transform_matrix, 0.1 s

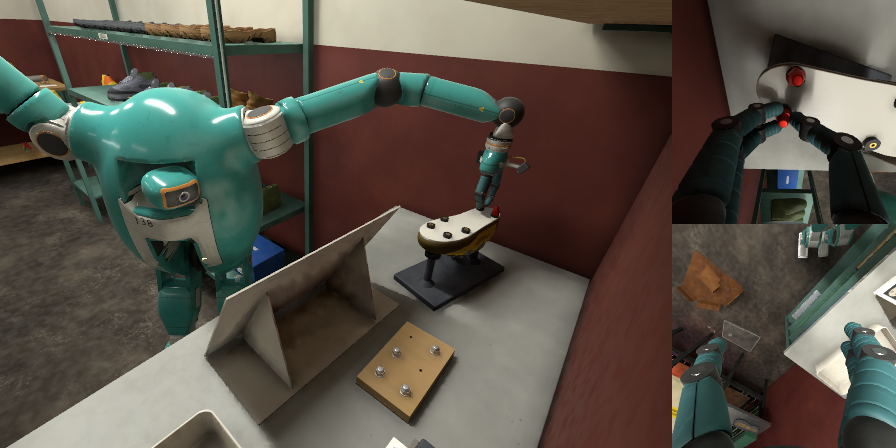R 365 -306 468, 0 0 -100, 0 100 0, 126, tips 0 -75 146, 12 74 147, -12 74 147. L 59 805 199, 0 0 -100, 70 -72 0, 6, tips 0 14 145, 12 -9 146, -12 -9 145. Base. Camera 850 334 600, -86 8 -51, 7 100 4
right matrix: -1.000 0.000 0.003 0.365 0.000 1.000 0.000 -0.306 -0.003 0.000 -1.000 0.468; gripper: 0.126; thumb: 0.000 -0.075 0.146; index: 0.012 0.074 0.147; middle: -0.012 0.074 0.147
left matrix: 0.718 0.696 -0.003 0.059 0.696 -0.718 0.004 0.805 0.001 -0.005 -1.000 0.199; gripper: 0.006; thumb: 0.000 0.014 0.145; index: 0.012 -0.009 0.146; middle: -0.012 -0.009 0.145
base: 0.000 0.000 0.000

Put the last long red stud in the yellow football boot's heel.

right matrix: -1.000 0.000 0.001 0.365 0.000 1.000 0.000 -0.306 -0.001 0.000 -1.000 0.468
left matrix: 0.956 0.292 -0.001 0.057 0.292 -0.956 0.004 0.806 0.000 -0.004 -1.000 0.198; gripper: 0.000; thumb: 0.000 0.006 0.142; index: 0.012 -0.006 0.145; middle: -0.012 -0.005 0.144
